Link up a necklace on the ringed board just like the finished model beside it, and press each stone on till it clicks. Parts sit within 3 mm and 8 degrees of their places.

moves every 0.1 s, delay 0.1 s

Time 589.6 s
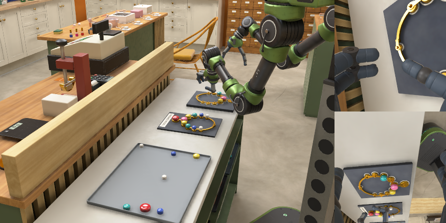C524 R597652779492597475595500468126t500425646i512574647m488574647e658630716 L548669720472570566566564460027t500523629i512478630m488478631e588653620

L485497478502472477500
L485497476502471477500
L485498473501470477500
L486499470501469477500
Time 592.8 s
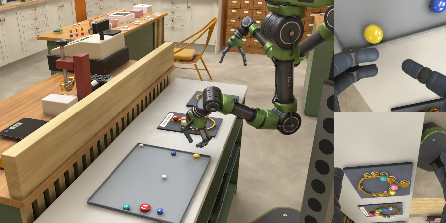C524 R597652778492597475595500468126t500425646i512574647m488574647e658630716 L530684580500600499422500563027t500523629i512478630m488478631e621659592

L502502484
hold
L501500497499500500500
hold
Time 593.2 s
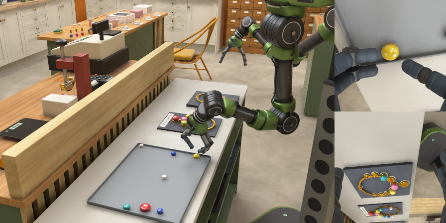C524 R597652778492597475595500468126t500425646i512574647m488574647e658630716 L530685574501600499419501558027t500523629i512478630m488478631e620659592

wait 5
L501500500
hold
hold
hold
L501499499500499500500
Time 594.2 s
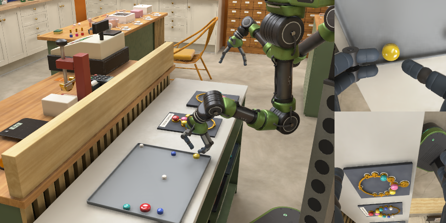C524 R597652778492597475595500468126t500425646i512574647m488574647e658630716 L530686575501600498419502558027t500523629i512478630m488478631e620659592

L500500499
L499501499500498500500
L499503499
L499505499
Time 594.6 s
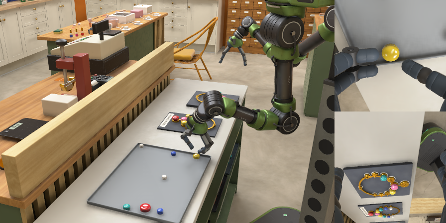C524 R597652779492597475595500468126t500425646i512574647m488574647e658630716 L530686574501600498418502557027t500523629i512478630m488478631e620659592

L500507499
L500507500
L501507500
L501506500
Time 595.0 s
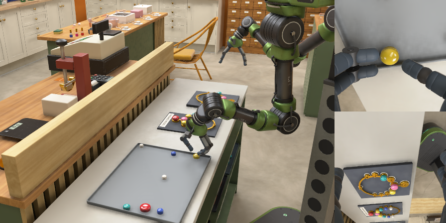C524 R597652778492597475595500468126t500425646i512574647m488574647e658630716 L530688574501600498418502557027t500523629i512478630m488478631e621659592

L501507499
L501507499
L501507499
L501507500
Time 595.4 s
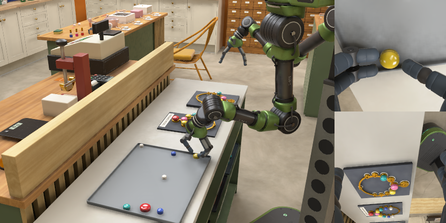C524 R597652778492597475595500468126t500425646i512574647m488574647e658630716 L530691574501600498418502557027t500523629i512478630m488478631e622659593

L500506500
L500505499
L500503499
L500502499
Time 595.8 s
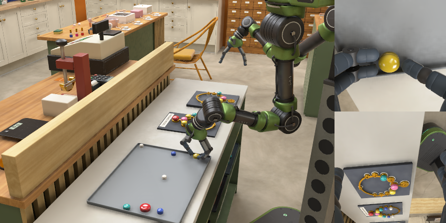C524 R597652779492597475595500468126t500425646i512574647m488574647e658630716 L530693574501600498418502557027t500523629i512478630m488478631e622658593

L501502499
L501502499
hold
L500501500
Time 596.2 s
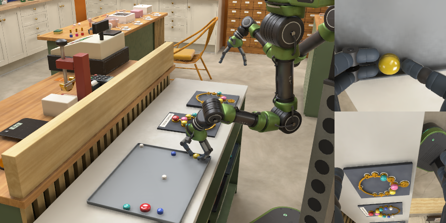C524 R597652779492597475595500468126t500425646i512574647m488574647e658630716 L530694574501600498418502557027t500522629i512478630m488478631e622658593

hold
L500502499
Lt500501501
L500500499
L501500499t500502501
hold
L501500499t500502501
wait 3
Lt500502501
Lt500499501i500502500m500503500
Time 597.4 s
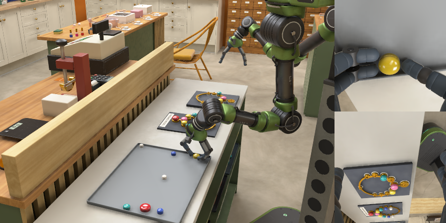C524 R597652779492597475595500468126t500425646i512574647m488574647e658630716 L530694574501600499418502557028t500523629i512478630m488478631e622658593

Lt500496500i500505500m500505500
Lt500495500m500505500
Lt500495500i500505500m500505500
Lt500501500i500505500m500500499
L501501499t500501500i500505500m500500499
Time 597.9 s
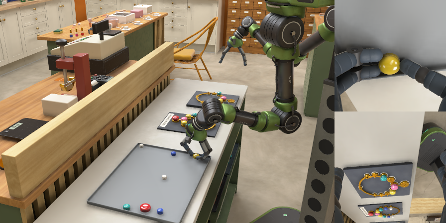C524 R597652779492597475595500468126t500425646i512574647m488574647e658630716 L530694574501600498418502557020t500520630i512484630m488481631e622658593

Li500505500
Lt500498499i500500499m500502499
Lt500497499
Li500499499
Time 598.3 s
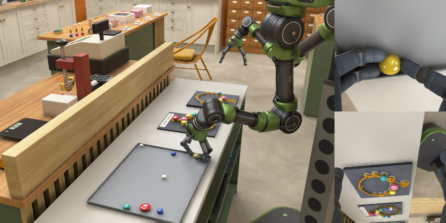C524 R597652778492597475595500468126t500425646i512574647m488574647e658630716 L530694574501600498418502557020t500521629i512486631m488481630e622658593

hold
Li500501500
hold
hold
Lt500497499m500503499
L500502499i500502499
L500503499
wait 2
L501503499
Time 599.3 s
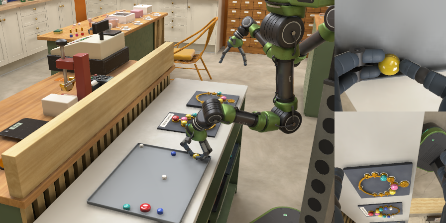C524 R597652779492597475595500468126t500425646i512574647m488574647e658630716 L530694574501600498418502557019t500519628i512485630m488481630e622658593

hold
L501504499
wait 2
L501502499
L501501499
L501499499
L501498499
L501497499
L500497499
